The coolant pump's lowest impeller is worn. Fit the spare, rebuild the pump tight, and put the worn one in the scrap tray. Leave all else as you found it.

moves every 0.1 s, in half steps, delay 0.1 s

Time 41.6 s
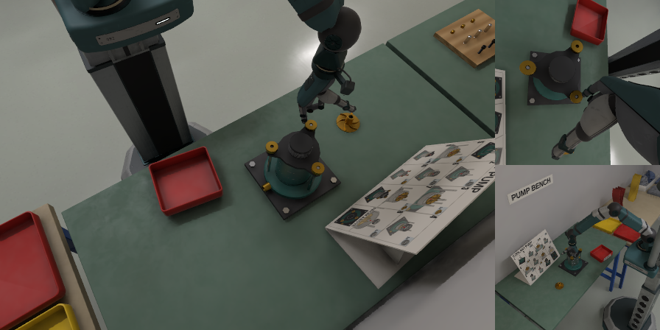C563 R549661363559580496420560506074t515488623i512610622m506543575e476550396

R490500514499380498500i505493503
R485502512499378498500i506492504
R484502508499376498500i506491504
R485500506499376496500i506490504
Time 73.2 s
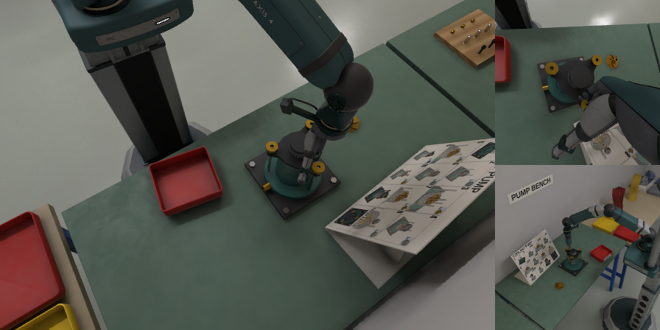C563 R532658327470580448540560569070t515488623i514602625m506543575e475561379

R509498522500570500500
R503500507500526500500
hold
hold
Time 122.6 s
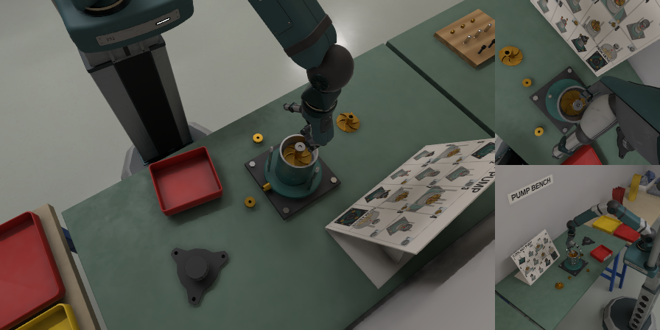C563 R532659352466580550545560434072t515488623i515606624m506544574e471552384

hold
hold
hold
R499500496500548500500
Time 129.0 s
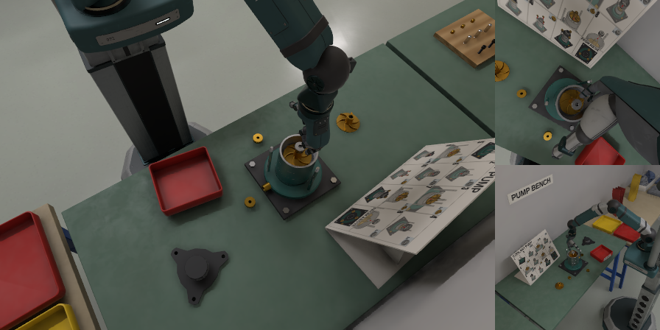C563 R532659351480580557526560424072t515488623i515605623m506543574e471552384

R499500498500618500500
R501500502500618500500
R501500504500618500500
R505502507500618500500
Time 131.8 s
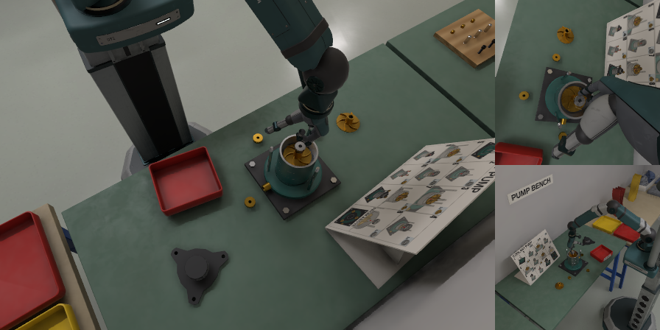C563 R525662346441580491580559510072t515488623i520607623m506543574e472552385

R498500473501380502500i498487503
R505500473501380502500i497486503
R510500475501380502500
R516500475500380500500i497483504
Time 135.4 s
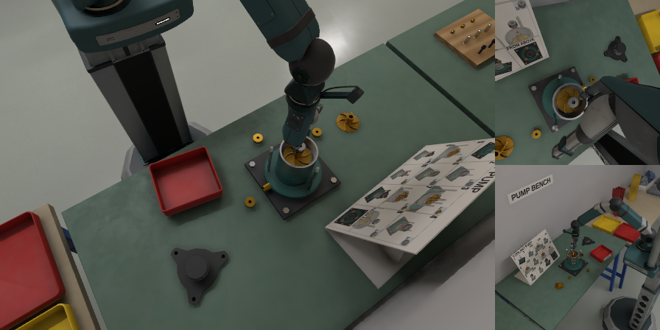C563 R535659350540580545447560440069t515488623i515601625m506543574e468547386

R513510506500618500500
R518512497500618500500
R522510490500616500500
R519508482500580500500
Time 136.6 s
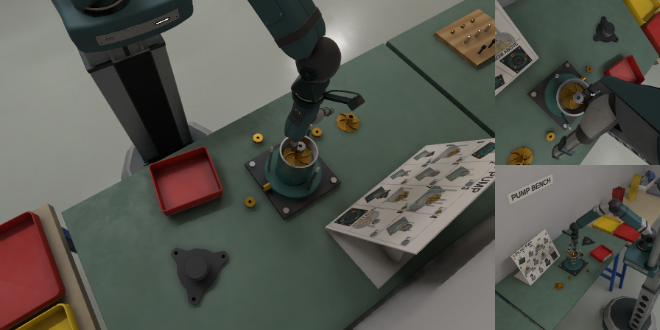C563 R538661353542580543442560445074t515488623i514611621m506543574e471549387

R483502511499376498500i504491504
R478502509499378498500i502491504
R475502507500378500500i501491503
R475502501500378500500i500491503
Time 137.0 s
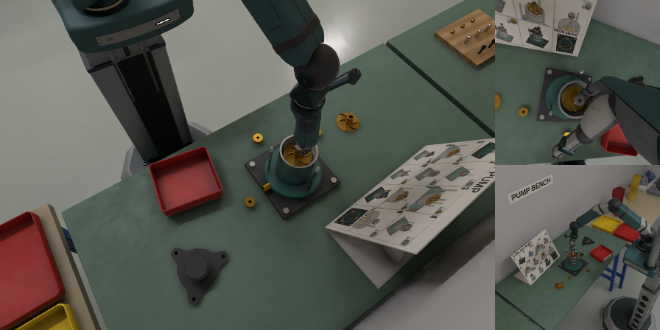C563 R532662354494580560508560420073t515488623i520609623m506543574e470549386

R473502497500378500500i499490503
R473502491501380502500i497491503
R476500488501380502500i496491503
R480500482501380502500i495491502
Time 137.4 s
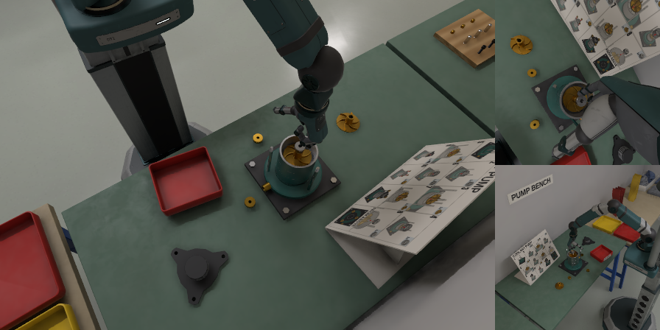C563 R526662352450580532567559456072t515488623i522606624m506543574e471551385

R482500475501380502500i495492502
R487500471501380502500i494493501
R491500469501384502500i494494501
R485498484500420500500i493494501
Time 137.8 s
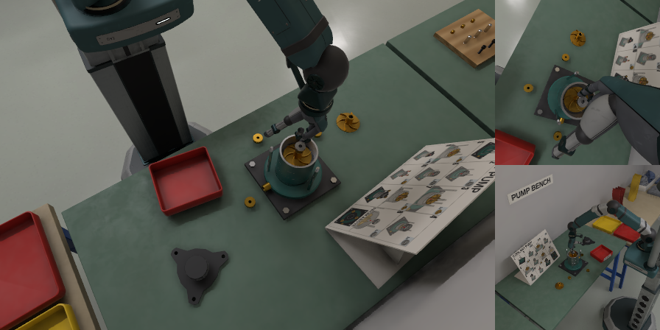C563 R524662346443580481576560524071t515488623i520605624m506543574e472552385

R480494503500468500500
R485480510500494500500i493495501
R494468507i495499500
R498466501i501505499
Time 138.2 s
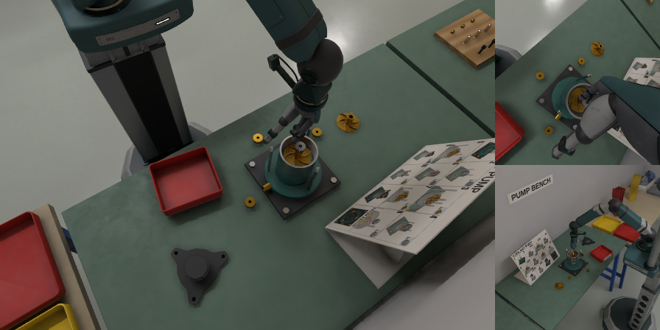C563 R521659346449580468568560542068t515488623i512599625m506543574e470549386

R499470498i503506499
R499480498i504505499
Ri502503499
hold
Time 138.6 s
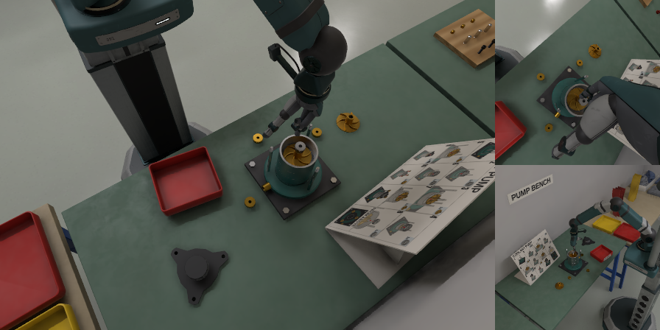C563 R521654346449580468568560542071t515488623i515605624m506543574e468546388

hold
hold
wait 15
Rt500497499i501507497m500501504
Rt500490496i502515493m499510522
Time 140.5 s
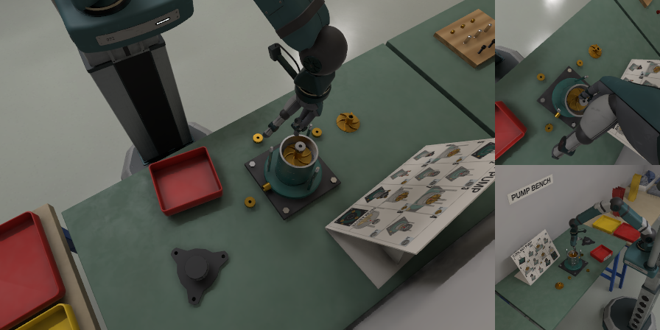C563 R521654346449580468568560542070t515488623i515602625m506543574e468546388

Rt500482490i504519490m498542540
Rt498480487i505524484m498573533
Rt499485487i504519486m499573514
Rt500492492i503514488
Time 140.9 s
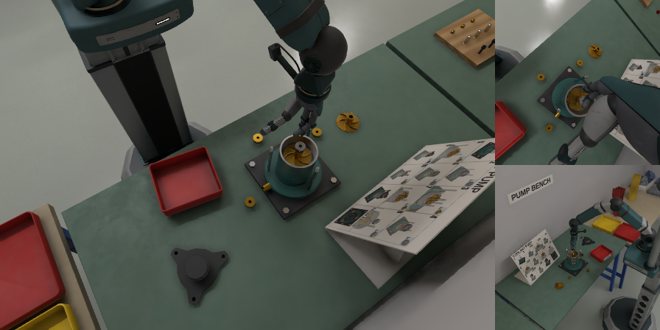C563 R521654346449580468568560542096t514469613i519623615m504594617e468546388

Rt501497496i501504495m500523492
hold
Rt501503503i500490507m500498504
R504502499496514495500t500511509i500487511m500489510
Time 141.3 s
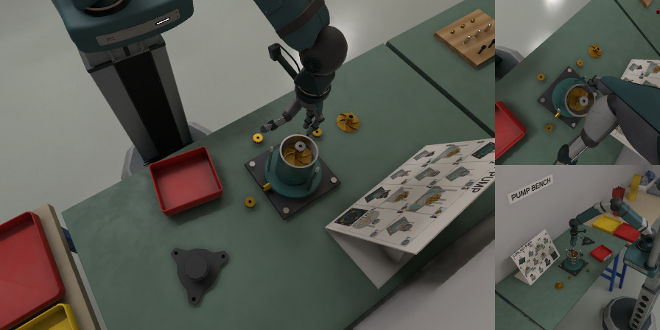C563 R521654346449580468568560542096t515464607i521629608m504629609e468546388

R508504499493532488500t500512510i500488510
R515504499490556478500t500511508i500487509m500487509
R518506497490576468500t500507504i500485508m500487508
R520508497491588459500t500505502i500485507m500487506
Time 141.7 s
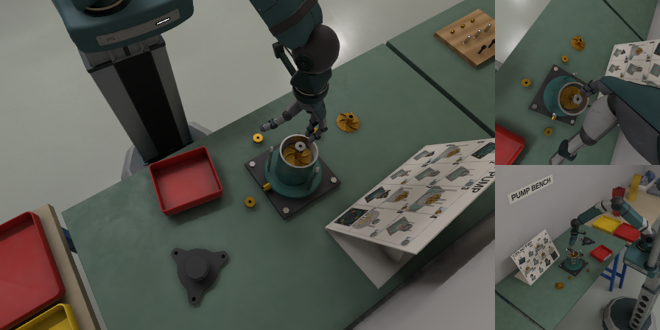C563 R524655346450584479584553515096t515476617i521614620m504615620e467544388

R520510497496594450500t500504502i500486504m500487503
R518512497501596446500t500505503i500489502m500488501
R515516499508592441500t500507504i500488500m500487500
R515524501511586440500t500508504i500488500m500487500
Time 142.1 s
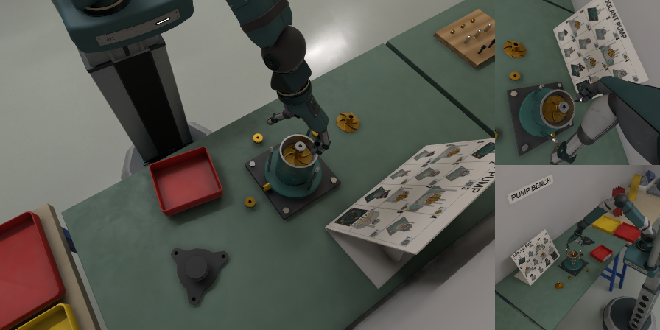C563 R529658346479598505586520452096t515482620i521597626m504599625e462539390

R513532499516576440500t500512503i500489500m500488500
R506540500512550457500t500512502i500488500m500488500
R503546501505522479500t500513501i500488500m500488500
R501538502t500511500i500490500m500488500
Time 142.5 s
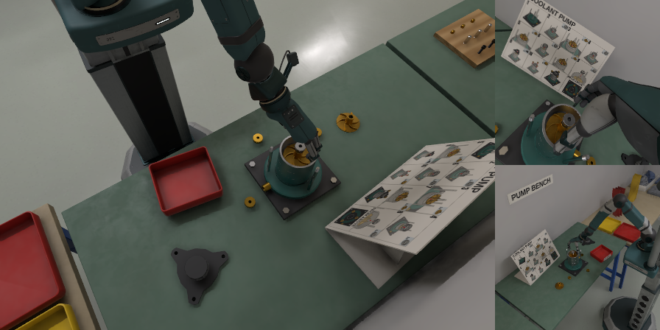C563 R532665346520597515559500419073t515495625i521582625m504584625e462540388

R500526500t500508499i500495500m500495500
R500514500t500510500i500497500m500496500
R498504501500500500500t500511500
Rt500512500
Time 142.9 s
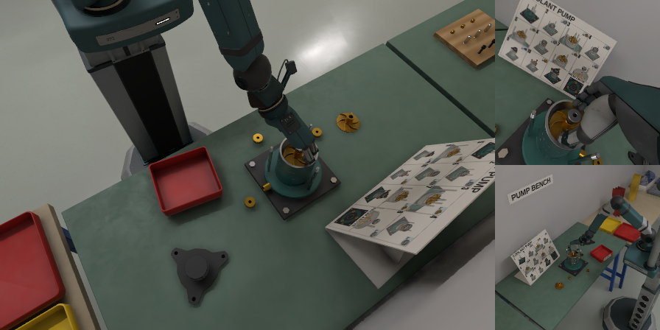C563 R533670346521597515558500419053t515507625i521575625m504576625e465544386

R500500500t500501500
Rt500505499i500493499m500496499
Rt500508500i500491500m500492500
Rt500512500i500488500m500489500
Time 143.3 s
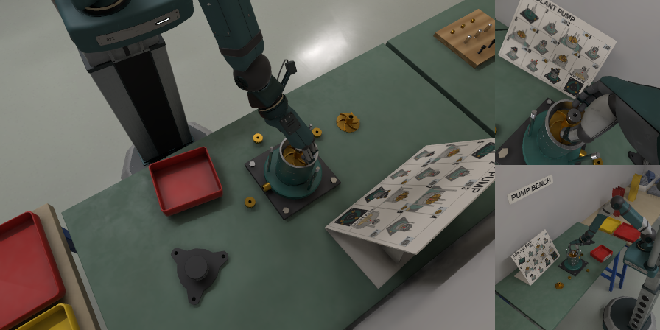C563 R533670346521597515558500418042t515515624i521571625m504573625e465544386

Rt500512500i500496500m500490500
R499500498t500511500i500495500m500496500
Rt500502500i500498500m500501500
Rt500503499i500495499m500500499
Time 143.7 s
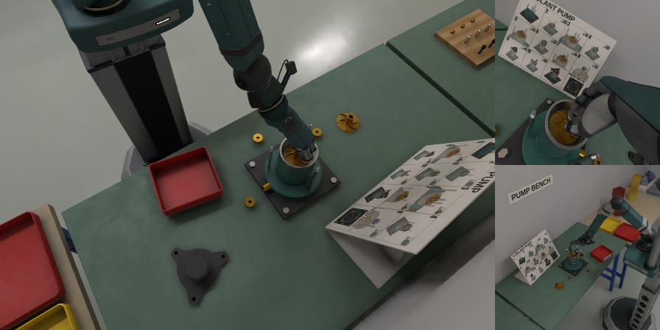C563 R533670346521597515558500418021t515527625i521564626m504564625e465544386

Rt501508497i500491497m500497499
Rt501506498i500494498m500498499
Ri500494499m500497500
Rt500507499i499493499
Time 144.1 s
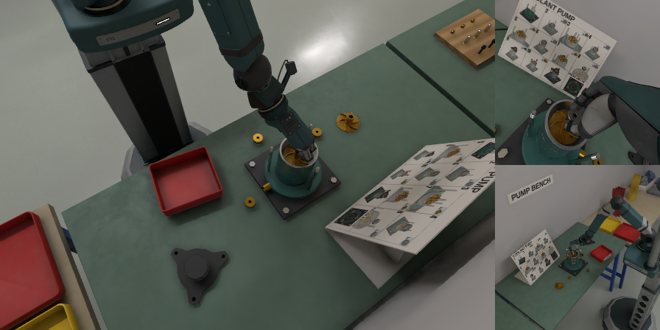C563 R533670346521597515558500418020t515527624i522562625m504563624e465544386

Rt500509498i499492498m500497500
hold
R501498502496490506500t501510498
R503498501489476515500
R503496501486470518500m501497499
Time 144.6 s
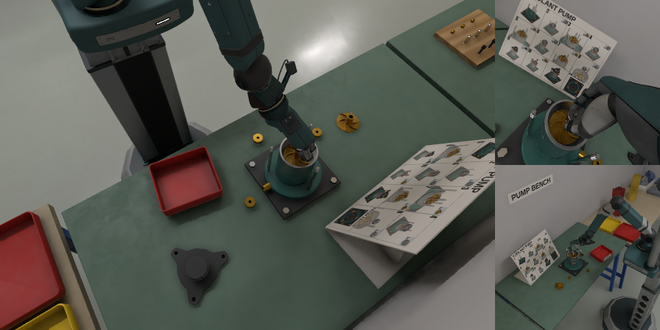C563 R533670346519597514560500420019t515527624i521561626m504562625e465544386

R503496501485470516500
R503496501482468515500t501511497i499491497m500496498
R501496504482468513500t501512496i499490496m500496498
R501494502488480509500t501514496i499489496m500496498
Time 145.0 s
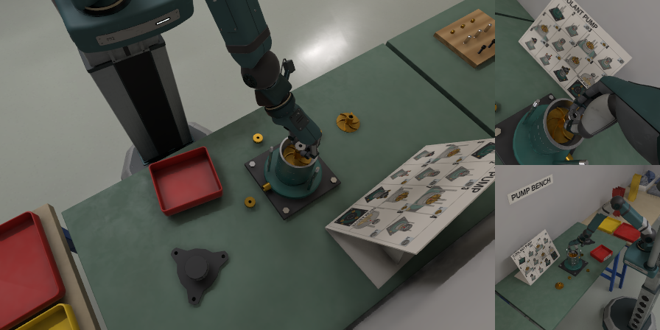C563 R533669346504600505577500436019t516527624i521561626m504562625e466544387

R500490500497492503500t500512497i500490497
R498484501t500513497
R498480501500500500500i499489497
R498478501t500512497i499490497m500497499
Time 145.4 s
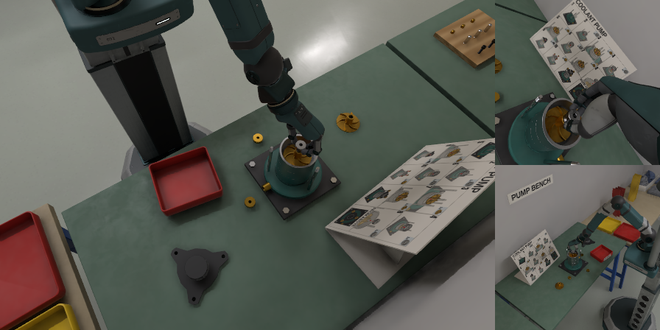C563 R533668346500600500583500444019t516528624i522561625m504561625e465543388

R500478500t501509498i499493498m500498500
R502482499
R500486500m500498499
R498492501
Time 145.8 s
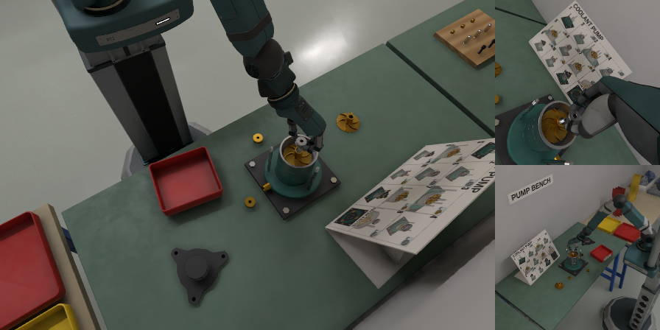C563 R533663346500600500583500444019t515527624i522561626m504562625e463540390

hold
hold
R517500504502500499500
R534500511503500497500
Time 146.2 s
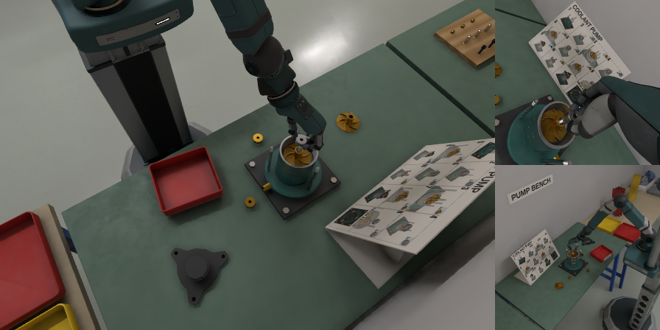C563 R533662346500600500583500444019t515527624i521561626m504562625e462540390

R554502518505500496500
R571506522506500493500
R585512528506500493500
R590520530508500493500t502510497m501497499
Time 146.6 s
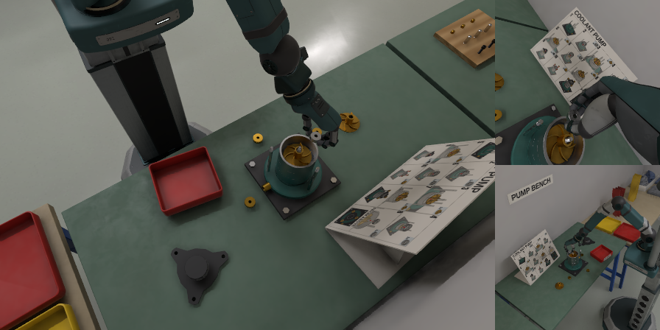C563 R544663350503600503583500444019t515527624i521561626m504562625e467544391

R588530529508500493500t502512497i499491497
R585540526508502493500t503514496i499490496m500496498
R576552527507502495500
R569562525506502493500
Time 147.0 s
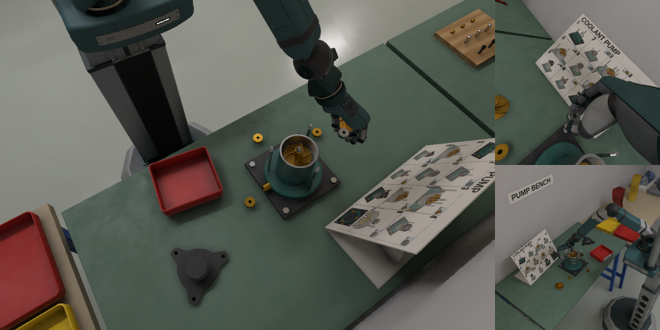C563 R563669356507599509582500443019t515527624i521560625m504562625e478555392

R566572526506502493500
R563576525506502493500
R562576523507502495500
R560574518505502496500
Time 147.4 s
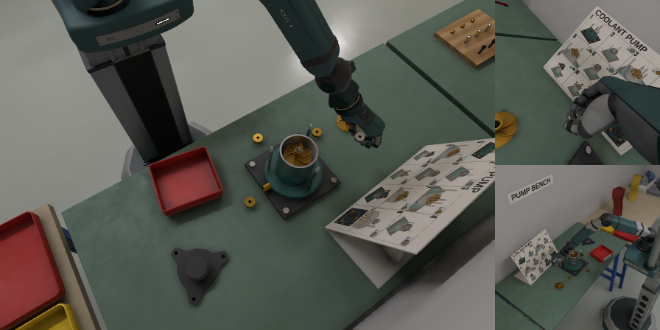C563 R577684362510599514582500442018t516528624i521560625m504561624e487572393

R544574513505502496500
R525572510
R512558504
R504540500
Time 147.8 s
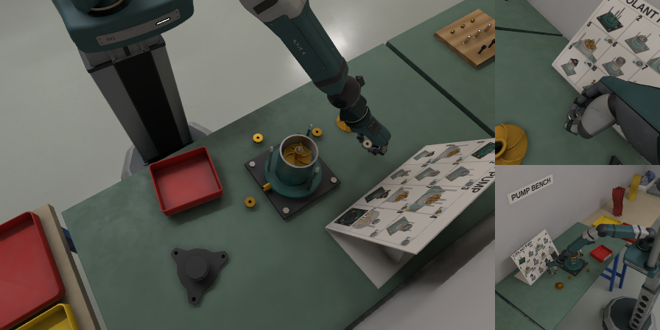C563 R587700365511598517581501441018t516528624i521560625m504561624e493592394

R499528498t501511497i499491497m501497499
R497520499t500509498i499493498m501498500
R499510498499500498500
R500504500
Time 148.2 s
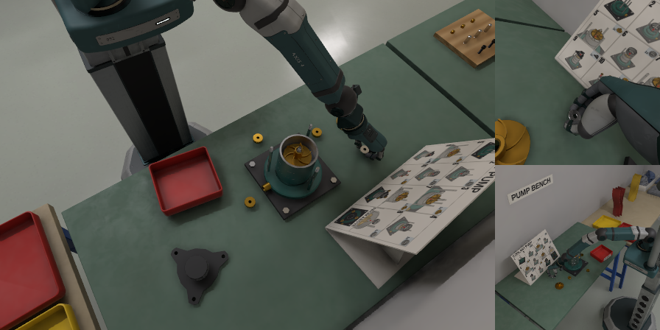C563 R588707365512598517581501441019t516527624i521560625m504561624e493599394

hold
hold
Rt501505499i500496499m500499499
R500500500t501500500i500500501m500499500
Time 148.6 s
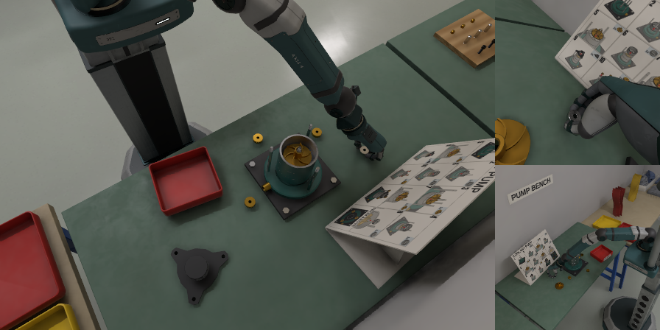C563 R588707365513598517581500441019t515527624i521561625m504562625e493599394

Rt500498500i500502500m500502500
Rt500496500i500504500m500505501
Rt499491500i500513499m500512500
Rt500491500i500513499m500514500
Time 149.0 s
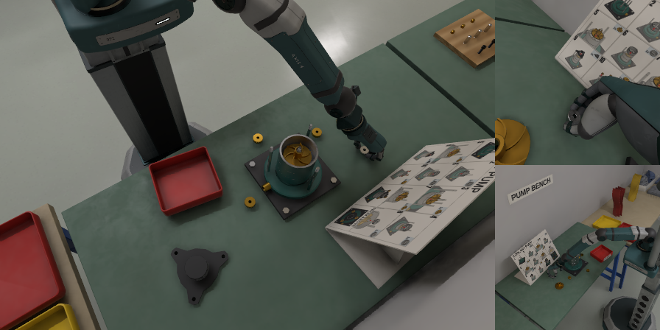C563 R588707365513598517581500441023t515524624i521563626m504563625e493599394

Rt500497500i500509499m500513500
Ri500503500m500509500
hold
R500498500m500503501
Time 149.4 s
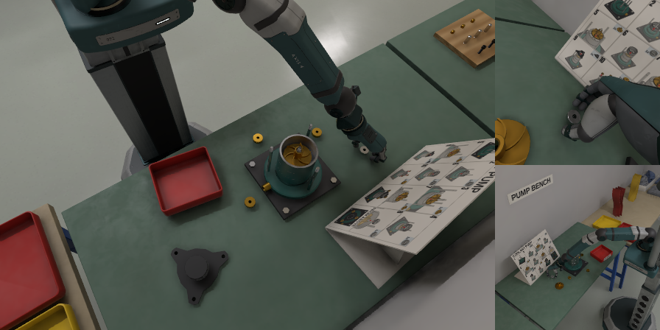C563 R588707365513598517581500441043t515518624i521575625m504577624e493599394

R501488502i500499500m500500501
R503474501m500497501
R497458499m500495500
R488442496m500495500
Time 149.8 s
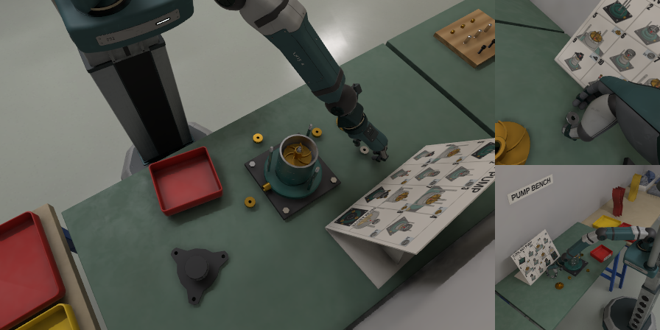C563 R588705365513598517581500441042t515519624i521574625m504579625e493597394

R473428491498500501500
R456420485495498504500
R442418481493496505500
R435416480493498505500
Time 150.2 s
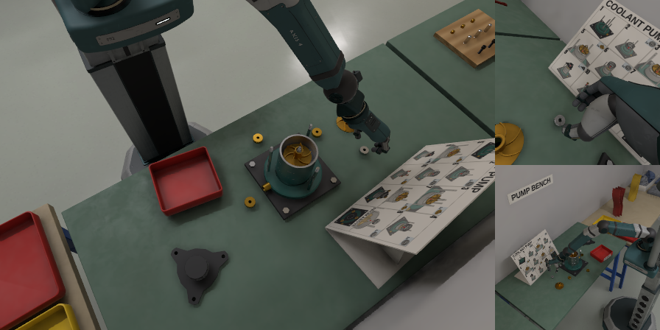C563 R583690363512598515581499441040t515519624i521574625m504574625e490580393

R431420481494498507500
R431424477494498507500
R428432474494498507500
R419442473494498507500
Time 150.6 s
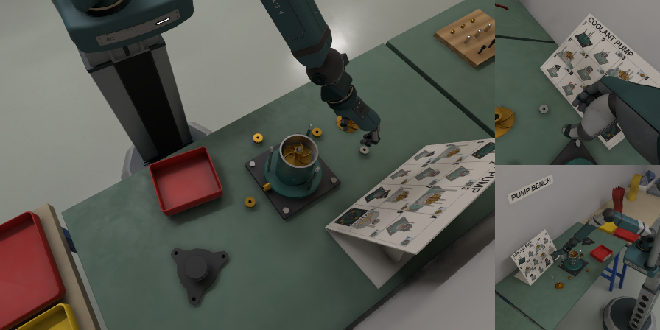C563 R568673359509599510582498443040t515519624i521574625m504574625e481559393

R413456473493498509500
R410470470493498509500
R413484469492500507500
R420496468494500507500
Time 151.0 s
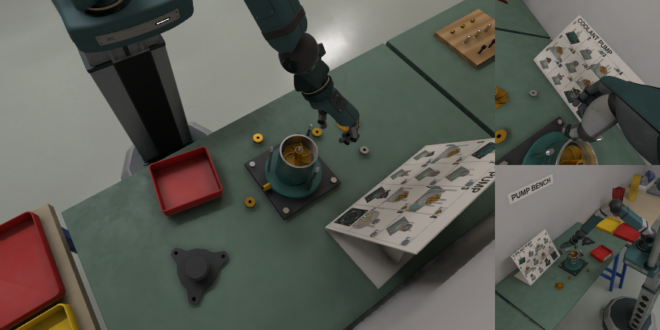C563 R550663353505600505583499444040t515519624i521574625m504574625e470546392

R432512472494500507500
R445530478496500506500
R463546486
R482552492
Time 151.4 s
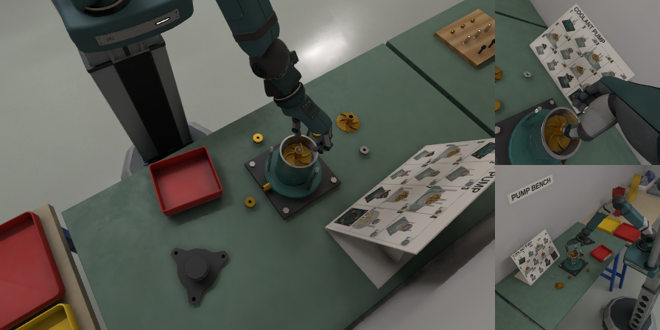C563 R535665347501600500583499444040t515519624i521574625m504574625e465542389

R492546497
R497534497500500500500
R499518498
R500506500
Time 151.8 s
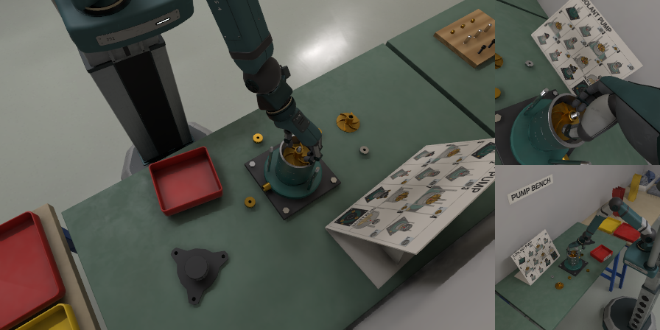C563 R533675346500600500583500443040t515519624i521574625m504574625e468548386

R498504501
hold
hold
Rt500511500i500489500m500488500
R500504500
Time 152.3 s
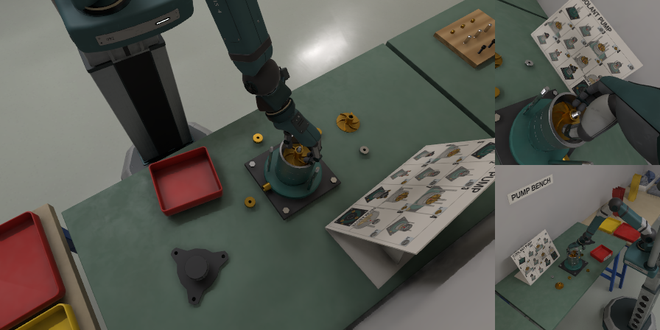C563 R533675346501600499583499444039t515520624i521574625m504574625e468548386

Rt500511500i500488500m500488500
Rt500503500i500495500
Rt500499500i500499500m499500500
Rt501507498i500496498m500499499
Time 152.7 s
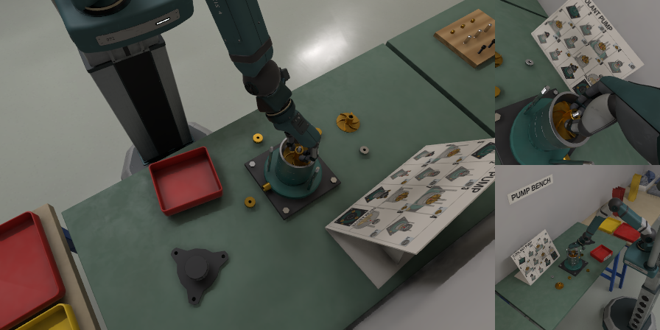C563 R533676346500600500582500443018t515529625i521563626m504561625e469548386

Rt501515496i499491497m500496498
Rt502520493i499488495m500494497
hold
Rt502519494i500486496m500494498
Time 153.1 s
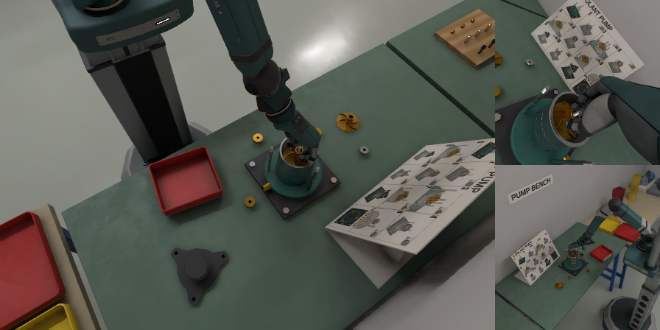C563 R533676346500600500582500443014t515531624i521562625m504560624e469548386

hold
hold
R501496497
R501488497
R501476497
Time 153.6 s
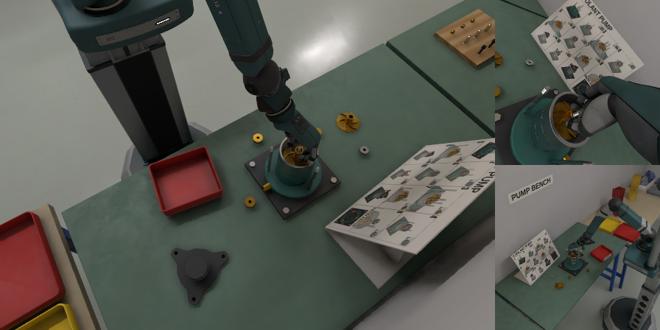C563 R533676346500600500582500443014t515531624i522560625m504559624e469548386

R501466497
R500456500
R500446500
R500446500
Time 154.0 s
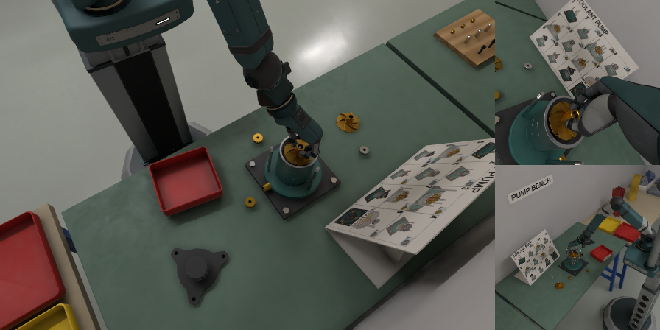C563 R533669346500600500582500443013t515531624i522560625m504559624e466544388

R498454501
R500468500
hold
R500496500
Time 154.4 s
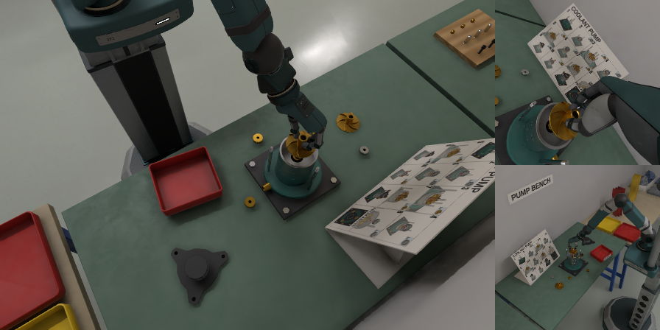C563 R533660346500600500582500443013t515531624i522560625m504559624e461539391

hold
hold
R496496512500498500500
R494494524500496500500
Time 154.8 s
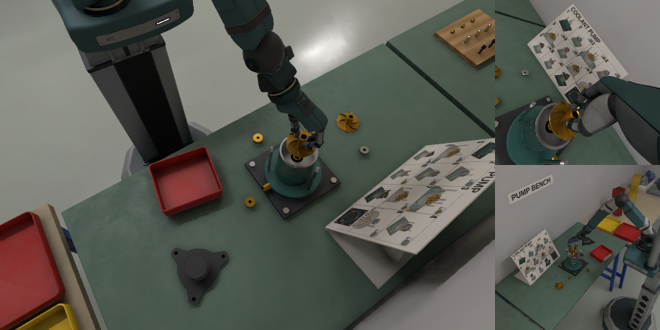C563 R533660346500600500583500444013t515531624i522560625m504559624e461538391

R491494533500496500500
R490496536500496500500
R492498535501494502500
R493498537500494500500
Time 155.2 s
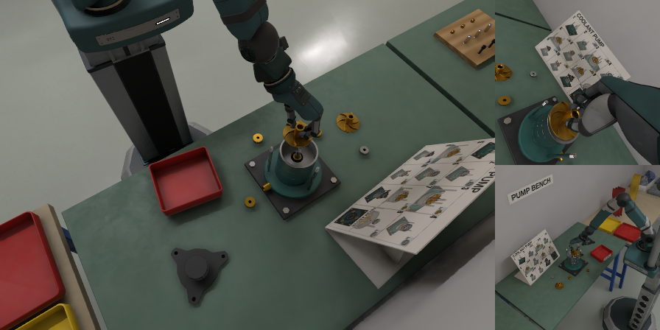C563 R531659353500600500584500446013t515531624i522560625m504559624e460536394

R489500549500492500500
R483500562500490500500
R484500570500488500500
R484502570501488502500
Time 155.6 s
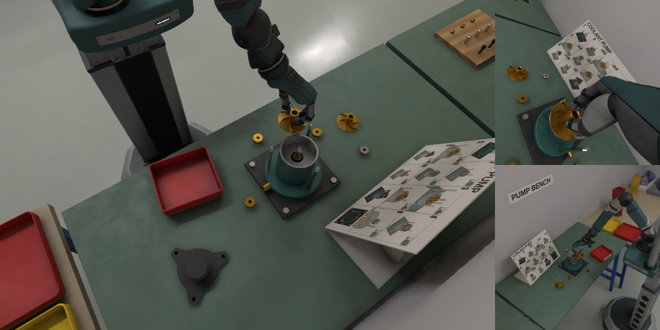C563 R528659364500600499588500452013t515531624i522560625m504559624e459533398

R486504570503488501500
R486512570502488499500
R487536556500490500500
R490562542500492500500
